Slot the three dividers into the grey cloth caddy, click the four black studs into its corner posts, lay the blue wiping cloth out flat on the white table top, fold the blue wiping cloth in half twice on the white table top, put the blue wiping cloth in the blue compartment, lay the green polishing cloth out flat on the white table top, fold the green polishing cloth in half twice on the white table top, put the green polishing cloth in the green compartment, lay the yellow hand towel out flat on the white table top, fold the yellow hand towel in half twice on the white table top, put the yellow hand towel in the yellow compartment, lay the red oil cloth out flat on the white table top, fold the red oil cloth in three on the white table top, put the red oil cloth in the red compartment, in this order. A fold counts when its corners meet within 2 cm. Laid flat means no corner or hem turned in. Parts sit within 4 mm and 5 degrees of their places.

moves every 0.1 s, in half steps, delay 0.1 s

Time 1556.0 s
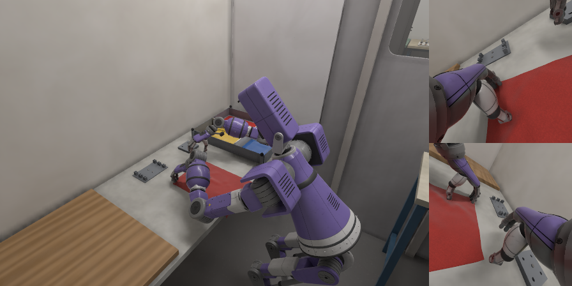C532 R469724586480598493407478469069t515505624i521589625m504589625r487589622e569695578 L451738535498600501593503463070t514497624i521411626m504411625r487411622e482713453

hold
Lt501493501i500502500
Lt501496500m500502500r500502500
Lt501498500r500502500
hold
Lr500502500
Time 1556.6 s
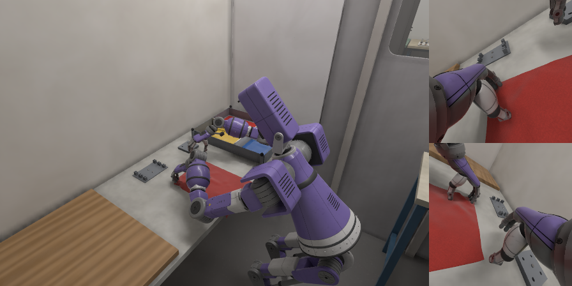C532 R469724586479598493407478469069t515505624i521589625m504589625r487589622e569695578 L451737535498600501593502463064t514493625i521414626m504415625r487418622e482713453

Lr500501500
Lt501499500r500499500
Lt501497500i500503500m500501500r500497500
Lt501493500m500502500r500501500
Lt501485499i500507499m500505499
Lt502478498i500510499m500507499r500503500
Lt502479497i500511499m500508499r500504500
Lt501487498i500509499m500508499r500507500
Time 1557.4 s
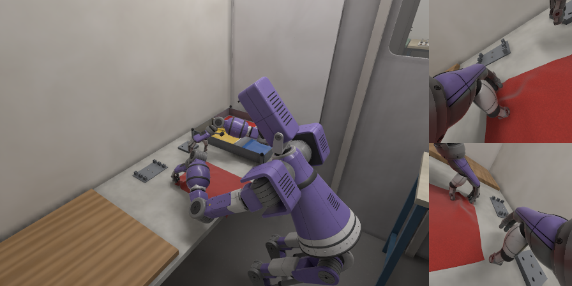C532 R469724586479598493407478469069t515505624i521589625m504589625r487589622e569695578 L451738535498600501593502463046t515482624i521421625m504420625r487419622e482713453

Lt500497500i500505500m500507500r500509500
L500504500t500503501r500509500
Lm500503501r500507500
L500504500498500498500t500504501r500503500
